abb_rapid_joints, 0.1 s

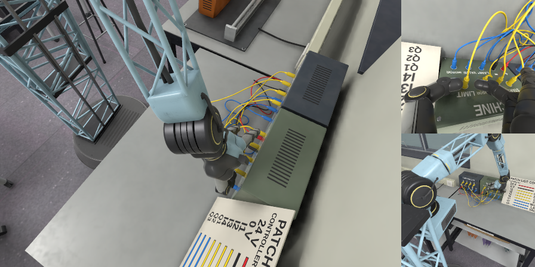R joints 23 67 -2 82 -124 -26 16, 845 -249 138, 37 21 -91, -4 98 21, 21, tips 0 -23 158, 30 115 165, 0 22 160, -30 117 164. Torso joints 852. Camera 811 -469 712, -15 44 -89, 93 37 3
MoveAbsJ [23.2,67.4,-1.6,82.0,-123.6,-25.9,15.7], vmax, fine, tool0;
g_MoveTo 21.2;
Set_thumb [0.0,-22.6,157.9];
Set_index [30.3,115.3,164.5];
Set_middle [0.0,22.0,159.5];
Set_ring [-30.3,116.6,163.5];
Set_torso [851.6];

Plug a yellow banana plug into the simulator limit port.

MoveAbsJ [23.1,65.3,-1.8,84.2,-123.3,-26.0,15.4], vmax, fine, tool0;
g_MoveTo 33.7;
Set_thumb [0.0,-29.6,158.9];
Set_index [30.3,125.0,156.8];
Set_middle [0.0,26.5,159.6];
Set_ring [-30.3,125.2,157.0];
